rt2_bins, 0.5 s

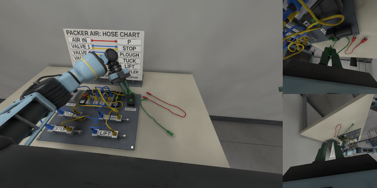R 463 -519 252, 26 70 -67, -94 34 0, 25. L 534 124 109, -52 -48 -71, 70 -71 -4, 13. Base. Head 5 50. Camera 175 7 522, 64 6 -76, 9 -100 0

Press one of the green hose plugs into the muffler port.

0 128 128 128 128 128 128 197 117 118 113 128 128 128 255 128 128 128 128 128
